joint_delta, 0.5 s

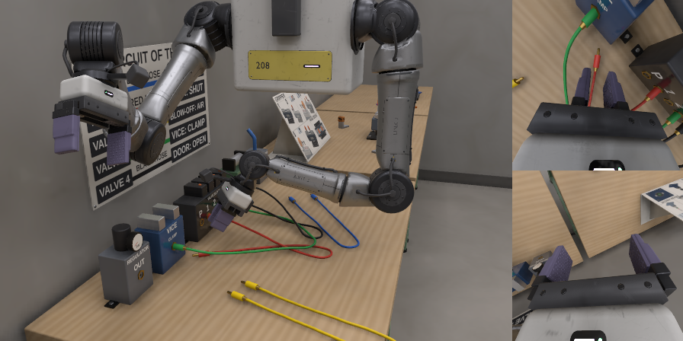R joints 48 7 -19 94 25 -107 120, 636 -133 392, 44 20 -87, 90 -9 43, 94. L joints 9 8 -78 110 -6 -72 29, 222 -144 91, 35 -46 -81, -79 -61 0, 24. Torso joints 556. Base. Camera 1179 352 585, -88 -36 -32, -37 93 -2

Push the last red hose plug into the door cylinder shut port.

L511468503390508579496500 B500500500
